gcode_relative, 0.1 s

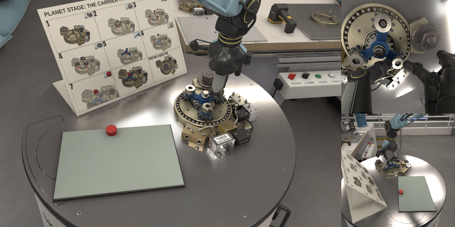R 747 569 73, 9 16 -98, 45 88 18, 24, tips 0 -25 175, 30 96 176, 0 22 177, -30 94 176. Base. Camera 508 -99 584, 10 73 -67, 99 -8 7

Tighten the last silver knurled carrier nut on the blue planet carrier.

G91 G1 X0.0 Y0.0 Z0.0 A0.0 B0.0 C0.0 S8.8
M100 (thumb) 0.0 -3.0 1.2
M100 (middle) 0.0 4.1 2.6
